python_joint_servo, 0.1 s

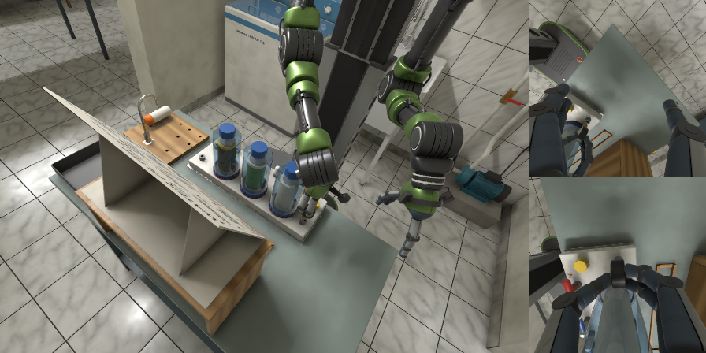R joints -43 37 44 27 -109 43, 440 181 128, 0 3 -100, 100 3 0, 14, tips 0 -15 145, 12 16 146, -12 16 146. L joints 24 -13 122 -10 -71 -164, 400 383 208, 0 0 -100, 77 64 0, 126, tips 0 75 145, 12 -73 147, -12 -73 147. Torso joints 786. Base. Camera 907 275 750, -57 -32 -76, -60 79 12
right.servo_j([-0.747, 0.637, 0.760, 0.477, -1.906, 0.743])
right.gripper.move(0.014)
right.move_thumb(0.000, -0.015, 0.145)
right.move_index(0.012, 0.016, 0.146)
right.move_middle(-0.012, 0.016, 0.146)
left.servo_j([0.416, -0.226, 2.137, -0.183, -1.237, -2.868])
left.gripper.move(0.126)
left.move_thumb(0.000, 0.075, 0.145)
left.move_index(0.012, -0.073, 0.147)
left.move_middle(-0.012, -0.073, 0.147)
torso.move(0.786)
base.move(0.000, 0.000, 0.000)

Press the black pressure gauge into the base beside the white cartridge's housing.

right.servo_j([-0.741, 0.636, 0.750, 0.488, -1.895, 0.727])
right.gripper.move(0.000)
right.move_thumb(0.000, 0.002, 0.137)
right.move_index(0.012, -0.001, 0.139)
right.move_middle(-0.012, 0.000, 0.139)
left.move_thumb(0.000, 0.074, 0.145)
